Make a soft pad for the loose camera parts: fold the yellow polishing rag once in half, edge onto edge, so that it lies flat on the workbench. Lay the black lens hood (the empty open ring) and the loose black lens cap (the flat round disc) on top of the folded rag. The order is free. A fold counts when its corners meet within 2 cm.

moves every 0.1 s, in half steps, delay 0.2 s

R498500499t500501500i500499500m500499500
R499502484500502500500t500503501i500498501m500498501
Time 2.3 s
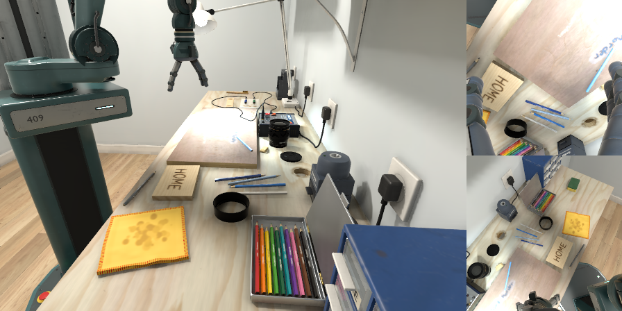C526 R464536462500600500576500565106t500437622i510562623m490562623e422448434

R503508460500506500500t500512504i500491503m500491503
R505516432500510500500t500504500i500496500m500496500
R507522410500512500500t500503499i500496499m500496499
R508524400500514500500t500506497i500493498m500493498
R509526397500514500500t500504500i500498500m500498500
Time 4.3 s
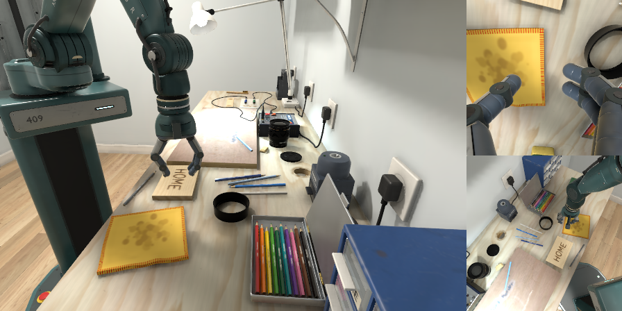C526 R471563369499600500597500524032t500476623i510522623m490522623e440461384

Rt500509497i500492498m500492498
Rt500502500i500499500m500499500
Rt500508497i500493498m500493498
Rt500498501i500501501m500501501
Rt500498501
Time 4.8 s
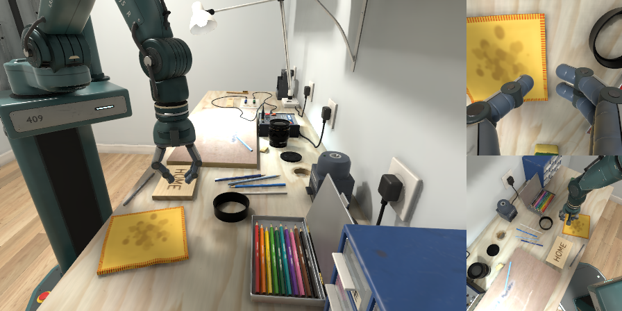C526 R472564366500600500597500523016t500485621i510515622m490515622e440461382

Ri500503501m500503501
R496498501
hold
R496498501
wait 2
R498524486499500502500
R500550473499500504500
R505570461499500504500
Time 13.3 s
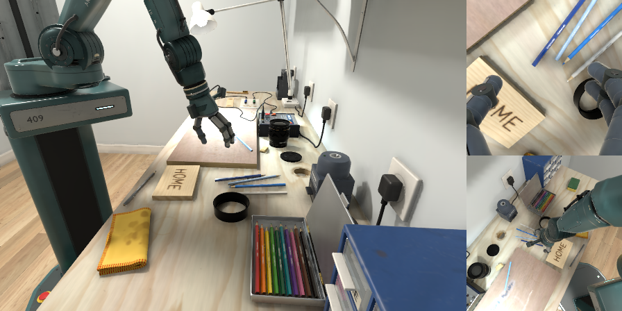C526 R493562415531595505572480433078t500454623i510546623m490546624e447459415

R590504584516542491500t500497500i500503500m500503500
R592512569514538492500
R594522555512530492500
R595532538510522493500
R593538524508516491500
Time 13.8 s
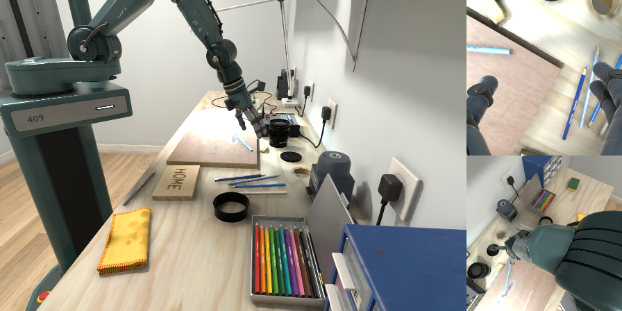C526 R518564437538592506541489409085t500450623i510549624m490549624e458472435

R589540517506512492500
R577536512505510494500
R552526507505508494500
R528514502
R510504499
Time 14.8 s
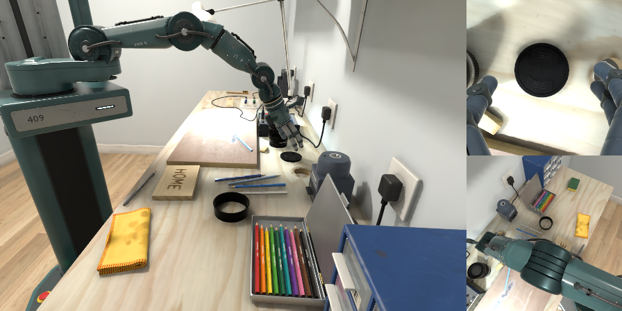C526 R545576443545589506526494404086t500450623i510550624m490550624e468497436

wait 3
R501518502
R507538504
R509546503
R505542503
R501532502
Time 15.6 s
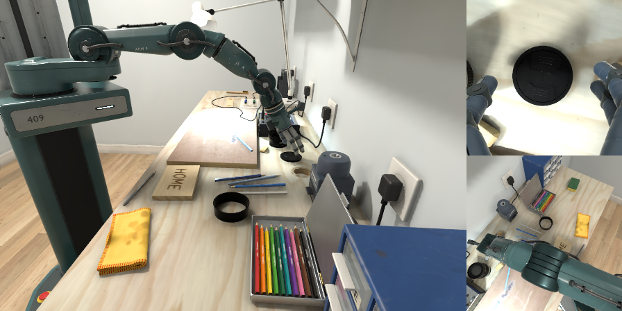C526 R547583444545589506526493404086t500450623i510550624m490550624e470506436

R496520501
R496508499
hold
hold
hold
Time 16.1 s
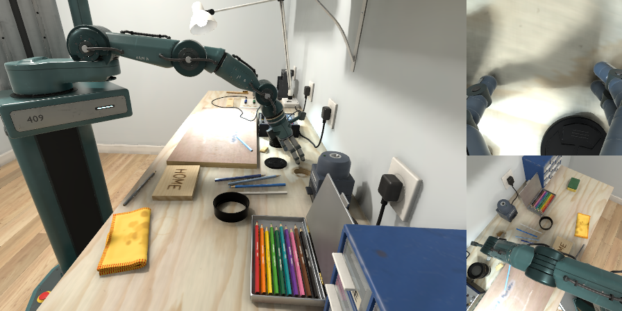C526 R548588444545589506526494404086t500449622i510550624m490550624e470513435

R488486493
R477472486t500501500
R454476466500504500500
R431490450500508500500e486424489
R428500447500508500500t500499500e483444486
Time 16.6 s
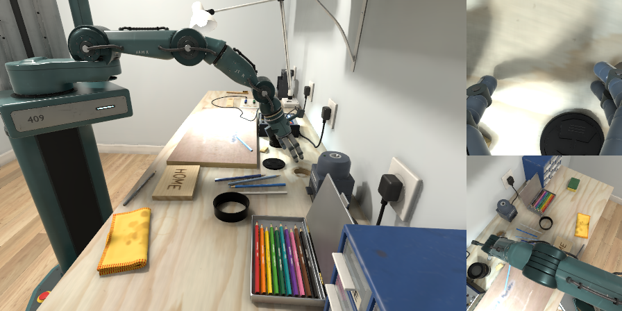C526 R543585441545589506525494403085t500450622i510550624m490550624e469501435

R439508456500508500500t500499500e489468484
R462516472
R483520486
R492514494
hold
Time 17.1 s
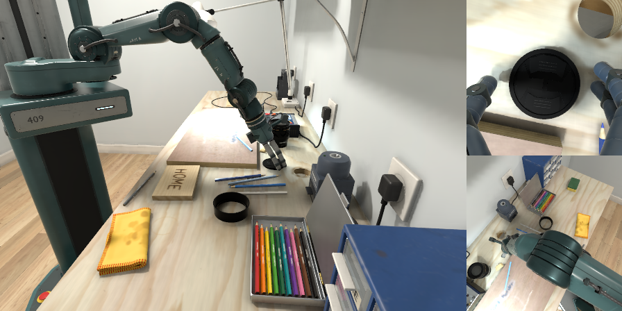C526 R531587432546589504520494402086t500449622i510550624m490550624e467493431

hold
R494502500498500501500t500505500i500497500m500497500
Rt500512500i500489500m500489500
Rt500512500
Rt500511500i500489499m500489499
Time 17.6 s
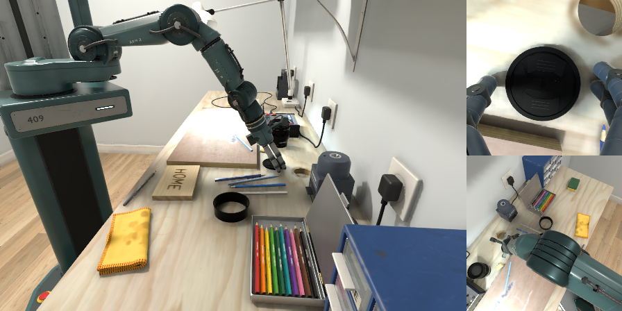C526 R531588432545589503520494402081t500451622i510547624m490547624e467494431

Rt500508500i500496499m500496499
Rt500501501i500495500m500501500
Rt500496500i500499500m500499500
hold
Rt500499500i500498500m500495500
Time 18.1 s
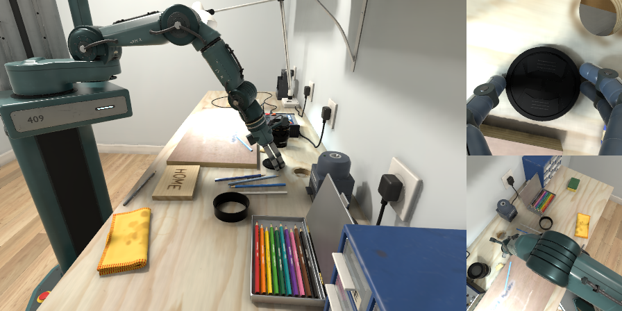C526 R531588432545589503520494402066t500457622i510536623m490540623e467494431

hold
Rt500501500m500496500
Ri500498500
Rt500501500
hold
R494500500
hold
R494498500
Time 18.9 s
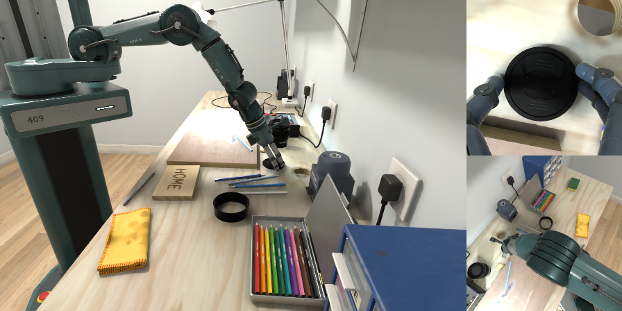C526 R531588431545589503519494402065t500456622i510534623m490538623e467494431

hold
R495496497
R495494497
R493488498
R491478498
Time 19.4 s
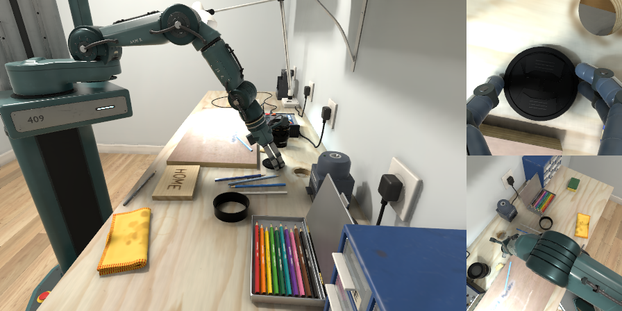C526 R531587432545589503520493402065t500456622i510534623m490538623e467493431

R487466498
R482458497
R482462497
R483472499
R489484497
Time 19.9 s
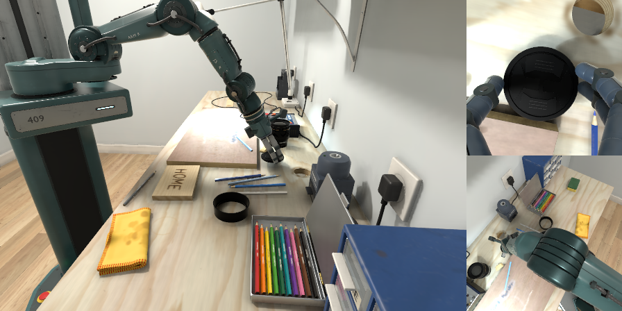C526 R529580431545589503520493402065t500456622i510534623m490537623e464485432

hold
hold
hold
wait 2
R479496494502500506500
R463492488500502513500
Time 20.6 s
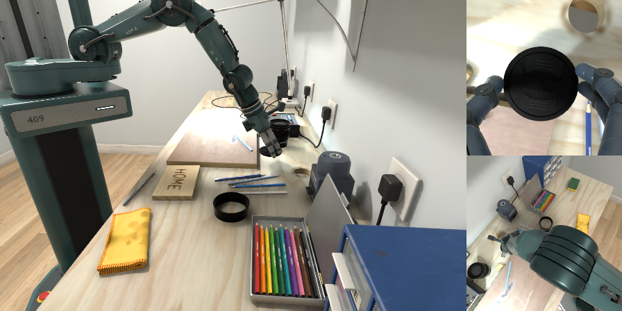C526 R528577431545589503520493402065t500456622i510534623m490537623e463483431

R445488483499502517500
R431486479499504523500
R423486473498504528500
R419486472498504530500
R417488473500504527500
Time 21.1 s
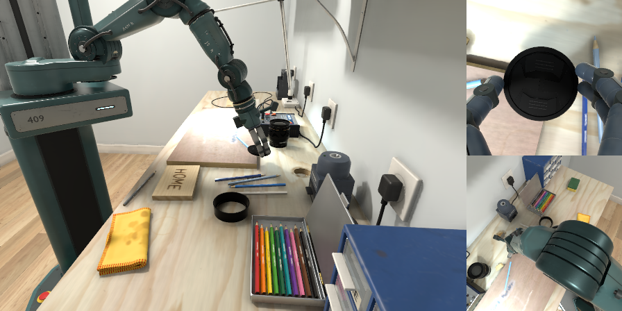C526 R515574427531595502518496402065t500456622i510534623m490537623e459476430

R415490473499506525500
R415492473500506521500
R415496473499506517500
R418498464498508515500
R424498456500508515500
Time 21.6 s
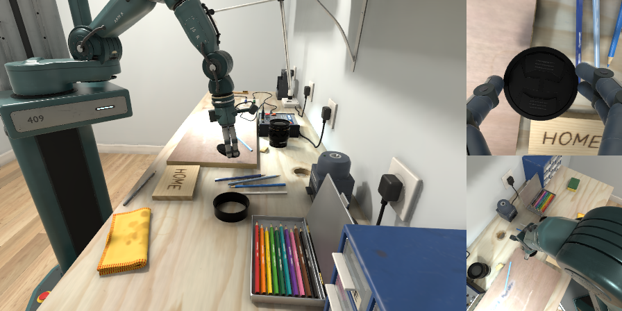C526 R493572420510600501514499401065t500456622i510534623m490537623e453468426

R431498445502514512500
R441500436500520508500
R451500427499524504500
R459498420500526500500e480500454
R465498419500528500500e483504451
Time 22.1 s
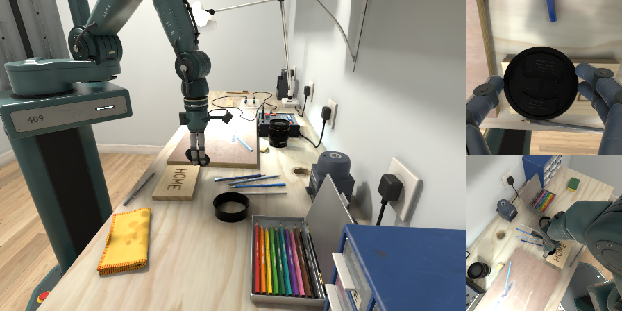C526 R474572406500600500501500400065t500456622i510534623m490537623e448464415

R468500420498526501500
R469500417498526501500
R471500417500526500500
R471500417500524500500
R469500417500524500500
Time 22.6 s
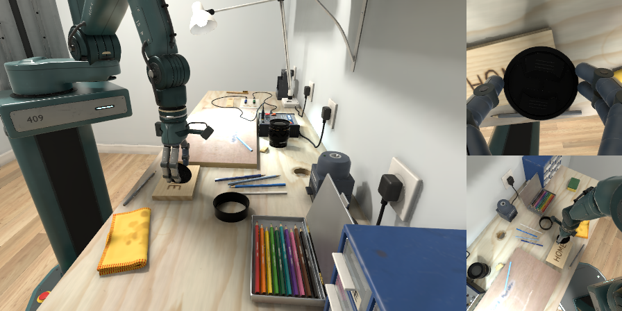C526 R465572384500600500475500403065t500456622i510534623m490537623e443465400

R469500417500524500500
R469502417498524501500
R467502418498522501500
R469502417500522500500
R470502419500524500500
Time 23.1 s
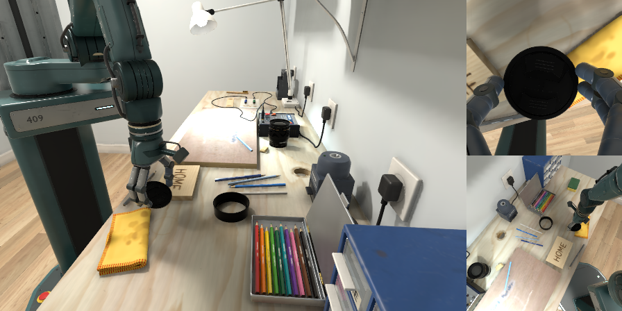C526 R457573361500600500454500411065t500456622i510534623m490537623e438468384

R470504421498524501500
R475518437498518501500
R483532457499512498500
R491536478
R496532493
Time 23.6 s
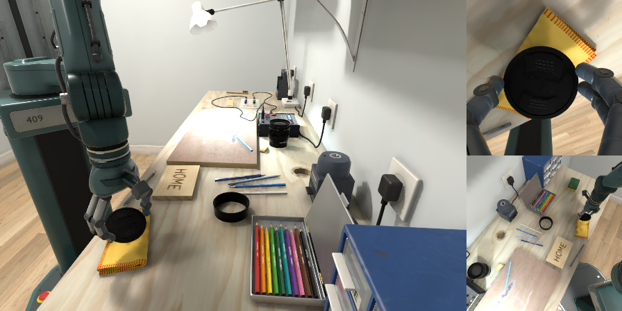C526 R450576341499600500438500422065t500456622i510534623m490537623e434474371

R498526501t500502500
R496520501
R496512501
hold
hold
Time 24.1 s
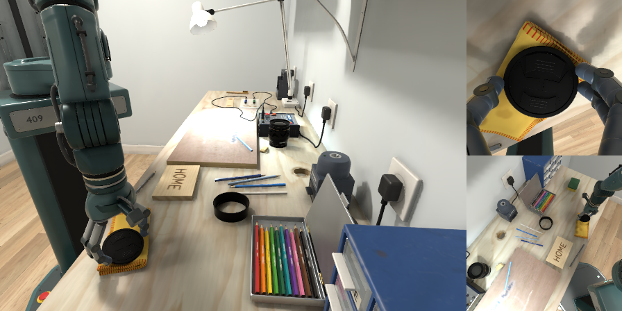C526 R449584339500600500437500423065t500456622i510534623m490537623e435479367

hold
Rt500501500m500499500
Rt500499500m500499500
R498498499t500498500i500502500m500502500
Rt500497500i500503500m500503500
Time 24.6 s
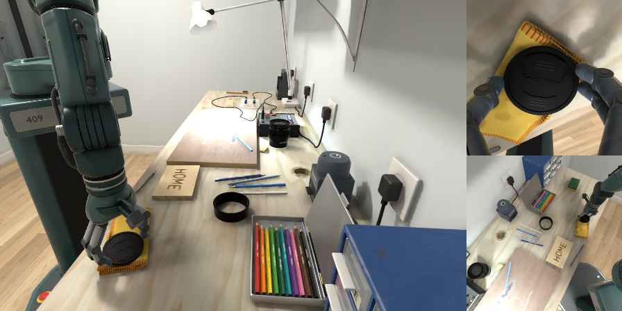C526 R449584339500600500437500423065t500456622i510534623m490538623e435479367

R498498501t500496500i500506500m500505500
Rt500493500i500514500m500510500
Rt500496500m500509500
Rt500498500
hold
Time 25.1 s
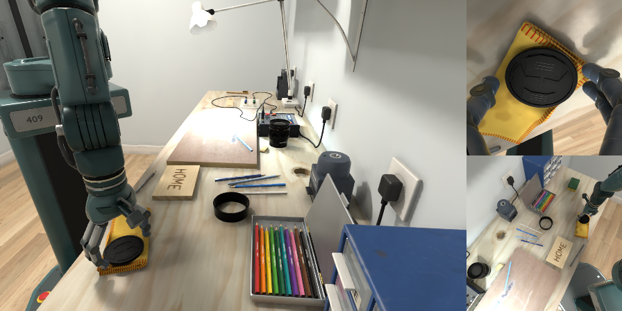C526 R449584339500600500437500423081t500450622i510545623m490546623e435479368

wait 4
R498498501
R498488501
R498472501
R494454502t500499500i500502500m500502500
R492442507
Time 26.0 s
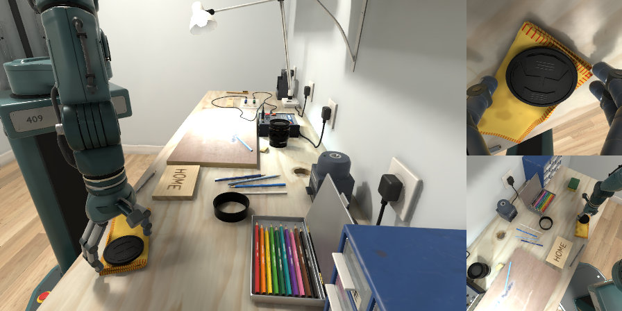C526 R449582339500600500437500423084t500450622i510548623m490548623e434477369

R492444507t500498500i500502500m500502500
R493456506t500499500
R495472504
R496488501
hold
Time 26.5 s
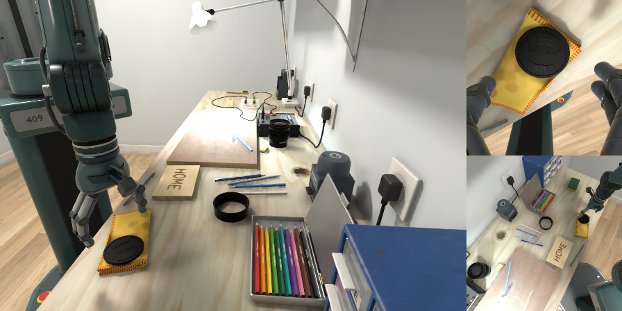C526 R448569341500600500437500423087t500448622i510550623m490550623e431468374

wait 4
R498500501
hold
hold
hold
R520500517500496500500t500497500i500503500m500503500e514506519
R544500537500492500500t500496500i500504500m500504500
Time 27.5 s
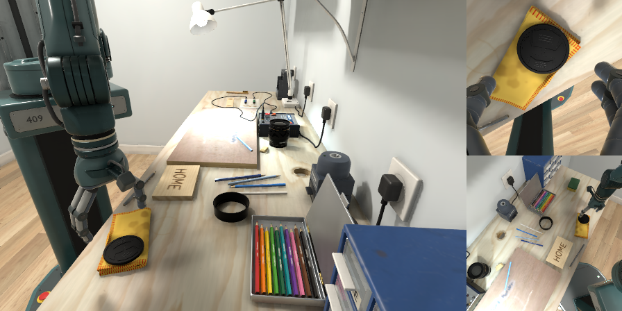C526 R448569341500600500437500423087t500448622i510550623m490550623e431468374

R568500553500486500500t500494500i500507500m500507500
R580500559500484500500t500497500i500503500m500503500
R586504564500482500500t500494500i500507500m500506500
R586506564500482500500
R586508564499482498500i500504500m500504500
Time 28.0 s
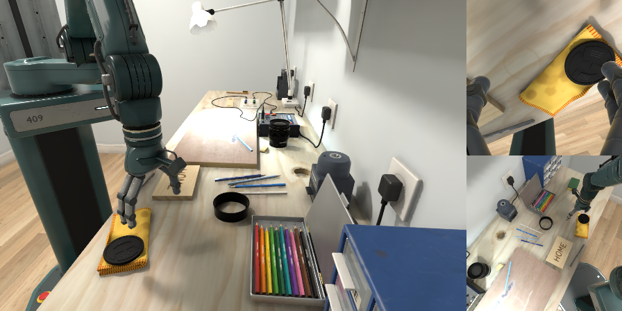C526 R467569354499600500447500415100t500442622i510557623m490557623e442470384

R584510565499484498500
R581512561502484499500
R575512555501484498500
R554510540499488498500
R531506526499494498500
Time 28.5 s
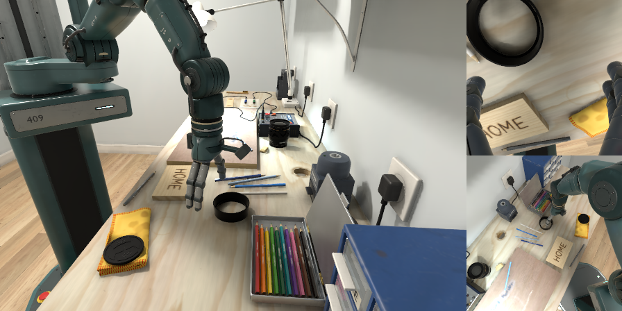C526 R491573371499600500461500408106t500439622i510561623m490561623e455477394

R512500511
R501498504
hold
hold
R506516498
R514534498500498500500
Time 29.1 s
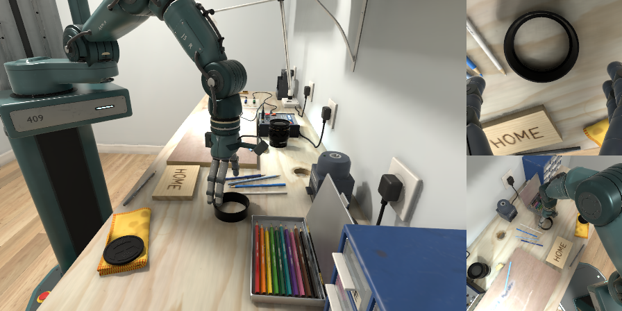C526 R495574374500600500464500407106t500439622i510561623m490561623e457479396

R512542498
R504542501
R498536501
R498528501
R498514501
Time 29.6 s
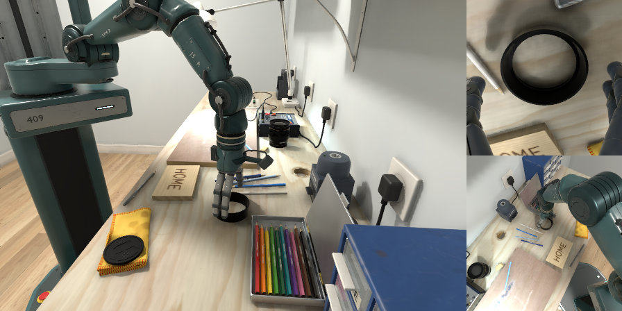C526 R498584374499600500464500407106t500439622i510561623m490561623e461488394

hold
hold
Rt500505500i500496500m500496500
Rt500513500i500488500m500488500
Ri500488500
Rt500510500i500489500m500489500
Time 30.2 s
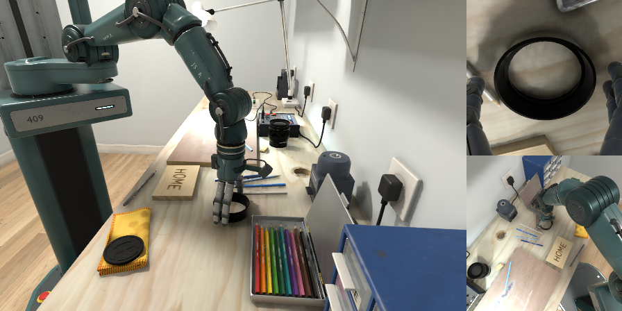C526 R498586374500600500464500407103t500441622i510559623m490559624e462489394

Rt500506500i500489500m500489500
Rt500505500i500496500m500491500
Rt500500501i500501500m500501500
Rt500498501i500499500m500501500
Rt500502501i500496500m500497500
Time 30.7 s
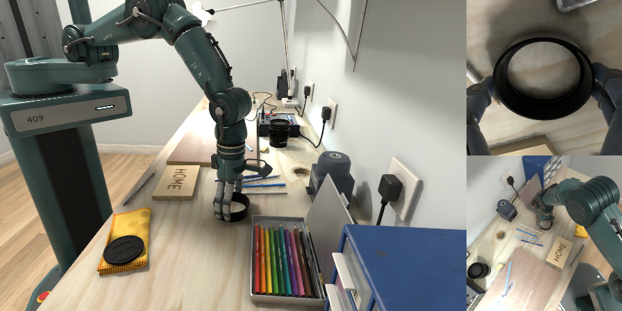C526 R498586374500600500464500407080t500451623i510546623m490546623e462489394

Rt500504501i500494500m500494500
Rt500507500i500491500m500491500
Rt500509500i500491500m500491500
hold
R496488501t500509500
R494478502
R490466503
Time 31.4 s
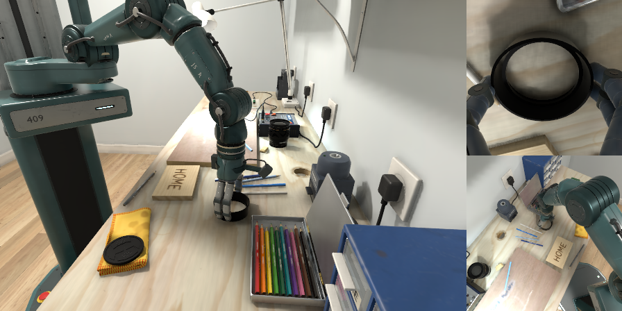C526 R498586374500600500464500407078t500451622i510543623m490543623e461488394

R485458505
R485460505
R489470503
R492482502
hold
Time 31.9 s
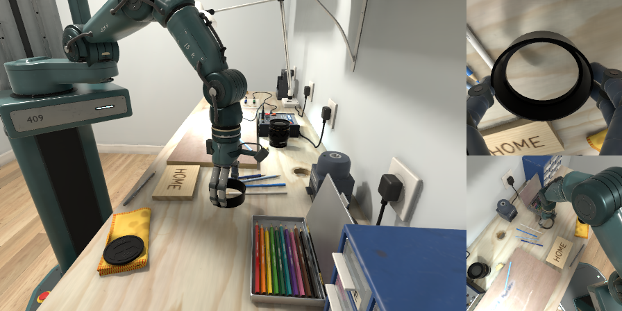C526 R495576375500600500464500407078t500451622i510543623m490543623e458480396

hold
hold
R475494493500504500500
R449490484500508500500
R424486477500512500500e464472492
R410486473500516500500
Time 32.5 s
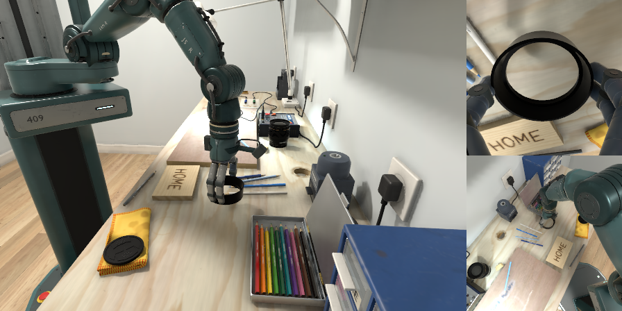C526 R492575374500600500463500407078t500451622i510543623m490543623e455477395

R404486472500518500500
R402490471501518502500
R401494469501518502500
R401498469500520500500
R403502470500522500500
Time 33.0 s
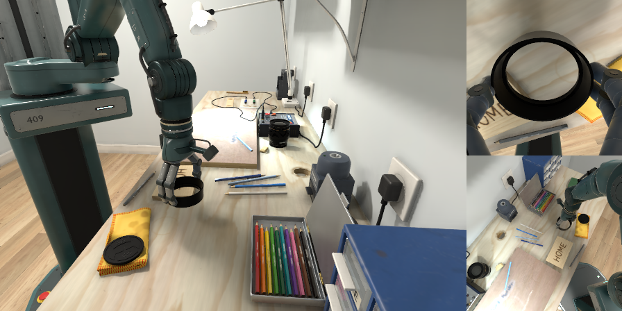C526 R467572367500600500449500414078t500451622i510543623m490543623e442468390

R408506473501522502500
R429520479501516502500
R452534485500510500500
R475536493
R491532498
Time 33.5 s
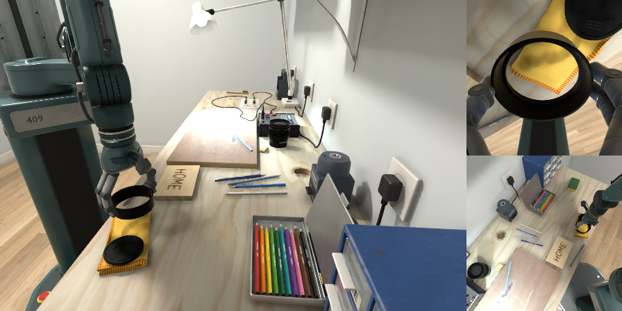C526 R445576360500600500434500424078t500451622i510543623m490543623e432468381

R498526501
R498520501
R498510501
hold
hold
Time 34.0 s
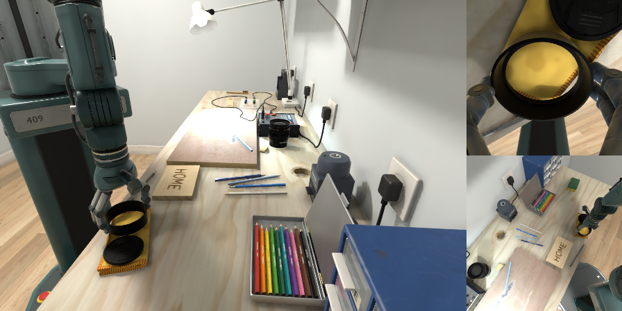C526 R443583360500600500434500425078t500451622i510543623m490543623e434473377

R498500501500502500500t500507501i500494500m500494500
Rt500502500i500498500m500498500
R498498501t500499500i500501500m500501500
Rt500498500i500502500m500502500
Rt500497500i500504500m500504500
Rt500496500i500505500m500505500
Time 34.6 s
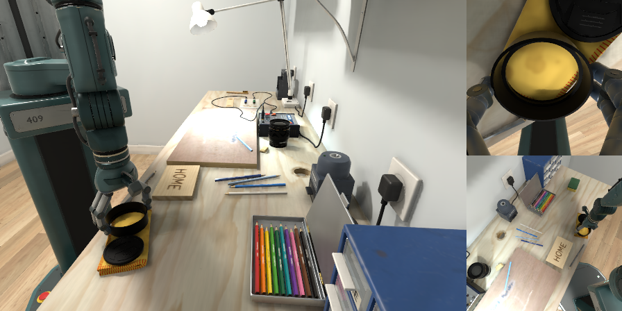C526 R443583360500600500433500426081t500450622i510545623m490545623e434473377

Rt500491500i500511500m500511500
Rt500494500i500510500
hold
hold
hold
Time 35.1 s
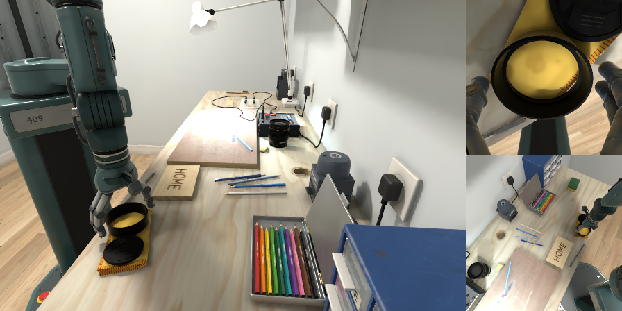C526 R443583360500600500433500426100t500442622i510556623m490556623e434473377

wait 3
R498494501
R496478501
R496460501i500501500m500501500
R496440501
R494424502t500499500i500502500m500502500
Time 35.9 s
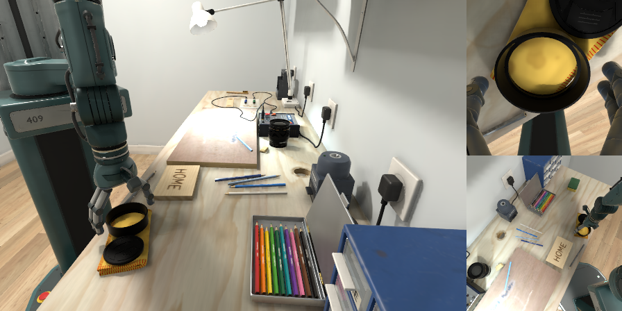C526 R443579360500600500433500426101t500442622i510557623m490556623e433469379

R494418502i500501500
R495422504i500501500
R494442502
R496464501
R498482501
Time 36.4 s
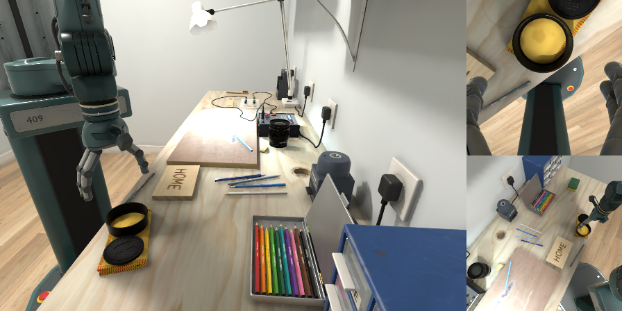C526 R442559360500600500433500426104t500441622i510559623m490558623e426457391

hold
hold
hold
hold
hold
